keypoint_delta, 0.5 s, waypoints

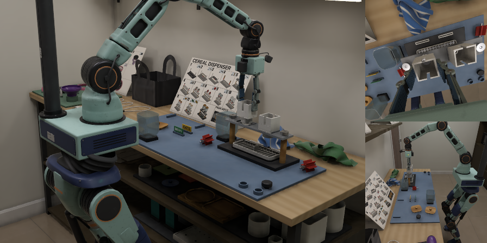R 251 464 1690, 0 100 0, 63 0 -77, 57. Base. Camera 669, 0 30 95, 100 -1 0

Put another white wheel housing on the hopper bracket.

R498504502508501490494501508 B500500500
